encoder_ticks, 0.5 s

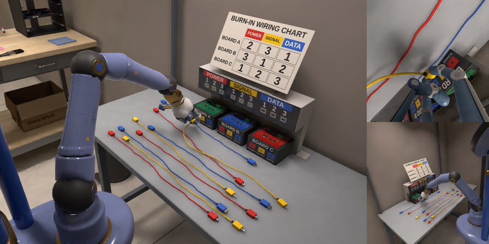R joints -46 29 -37 100 18 24 2, 637 137 902, 55 -1 -84, 84 2 55, 22, tips 0 28 100, 14 4 144, -14 4 144. Torso joints 415. Base. Camera -133 -618 1569, 59 61 -53, 73 -68 3
1526,2378,1624,3187,2255,2326,2067,22,0,28,100,14,4,144,-14,4,144,415,0,0,2048

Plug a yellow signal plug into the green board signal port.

1520,2387,1616,3179,2254,2332,2082,8,0,28,100,-1,3,136,1,3,136,415,0,0,2048
